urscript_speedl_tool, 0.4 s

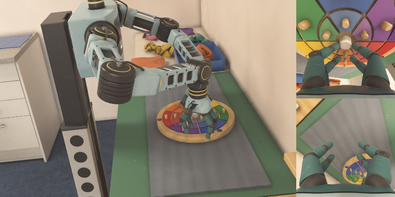R 110 644 1003, 0 100 0, -86 0 50, 59, tips 19 -37 131, 19 38 131, -19 38 131, -19 -38 131. L 119 743 1337, -17 95 26, -85 -1 -53, 27, tips 18 22 131, 19 -22 131, -19 -18 130, -19 18 130. Base. Camera 812, -5 45 89, 99 10 0

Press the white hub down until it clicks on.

speedl(in_tool([0.000, 0.000, 0.000, 0.00, 0.00, 0.00]), a=5) # right
rq_move(118) # right
set_thumb([0.000, 0.000, 0.000]) # right
set_index([0.000, 0.000, 0.000]) # right
set_middle([0.000, 0.000, 0.000]) # right
set_ring([0.000, 0.000, 0.000]) # right
speedl(in_tool([-0.012, -0.002, -0.035, 0.00, 0.00, 0.00]), a=5) # left
rq_move(195) # left
set_thumb([0.000, 0.000, 0.000]) # left
set_index([0.000, -0.008, 0.004]) # left
set_middle([0.000, -0.003, 0.001]) # left
set_ring([0.000, 0.003, 0.001]) # left
set_base([0.000, 0.000, 0.000])
